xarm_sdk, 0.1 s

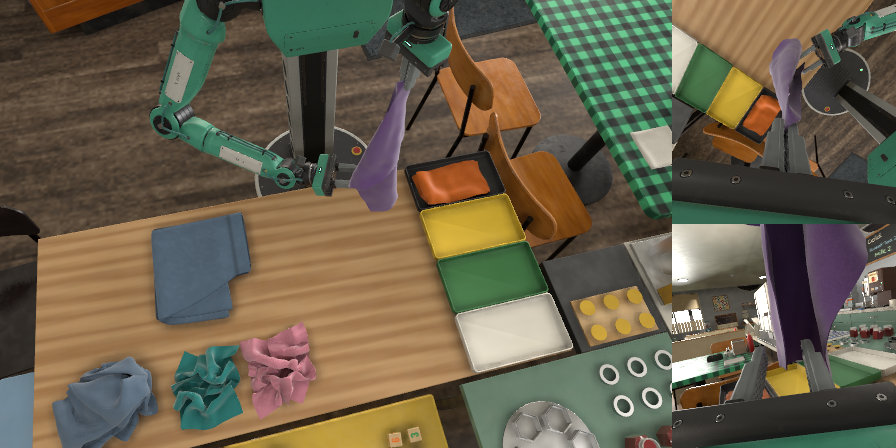R 452 12 215, 41 87 26, 90 -43 0, 37. L 492 61 620, 0 0 -100, -91 -42 0, 2. Base. Camera 1034 -239 1293, -39 13 -91, 25 97 3
right.set_servo_cartesian([452.2, 11.8, 215.2, 0.9, -74.8, -116.0])
right.set_gripper_position(283)
left.set_servo_cartesian([491.9, 61.1, 620.5, 179.9, -0.1, -65.2])
left.set_gripper_position(16)
base.move(0.0, 0.0, 0.0)

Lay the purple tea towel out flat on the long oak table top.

right.set_servo_cartesian([452.2, 11.7, 215.3, 0.4, -74.8, -115.6])
right.set_gripper_position(260)
left.set_servo_cartesian([492.1, 61.1, 620.5, 180.0, -0.1, -65.2])
left.set_gripper_position(24)
base.move(-0.1, 0.0, 0.0)
